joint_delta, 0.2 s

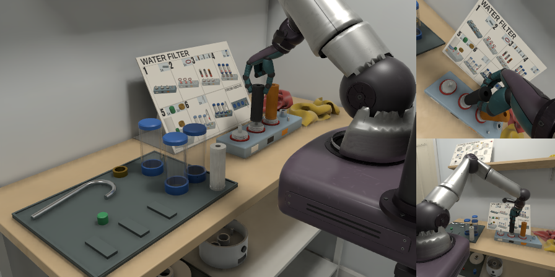R joints 7 47 -57 97 -95 -66 73, 484 -298 172, -1 0 -100, 99 16 -1, 30, tips 15 23 124, 24 69 125, 6 67 125, -10 42 56, -22 42 51. Torso joints 755. Base. Camera -124 648 484, 60 -70 -39, -76 -65 0

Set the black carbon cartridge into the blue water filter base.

R508514513505518508481485t502520495i498490497m500492497r500500500l501500500
